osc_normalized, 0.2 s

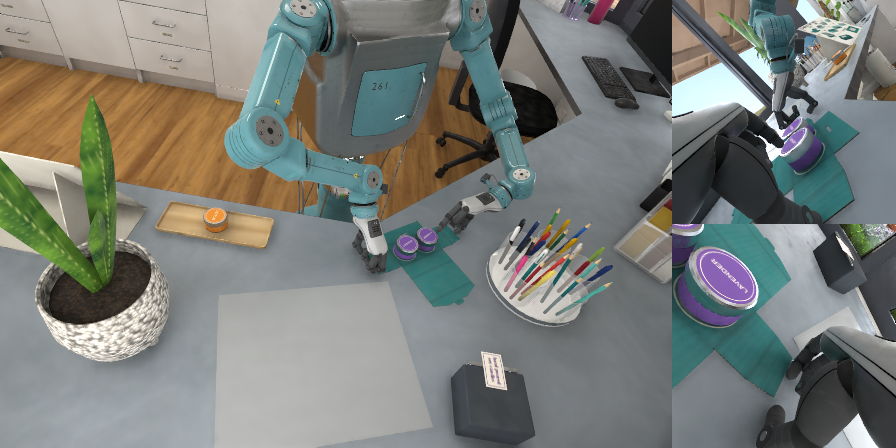R 423 -197 -3, -6 -14 -99, 100 0 -6, 21, tips 16 22 106, 17 72 107, 6 44 75. L 447 55 38, 1 -50 -87, -1 87 -50, 55, tips 15 1 124, 15 -94 125, 6 -44 74. Base. Camera 851 -627 773, -54 40 -74, 48 87 12

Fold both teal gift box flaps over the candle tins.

[-0.002, 0.009, 0.000, 0.000, 0.000, 0.000, 0.55, 0.000, 0.000, 0.000, 0.000, 0.000, 0.000, 0.000, 0.000, 0.000, -0.001, -0.023, 0.000, 0.000, 0.000, 0.000, -0.14, 0.000, 0.000, 0.000, 0.000, 0.000, 0.000, 0.000, 0.000, 0.000, 0.000, 0.000, 0.000]
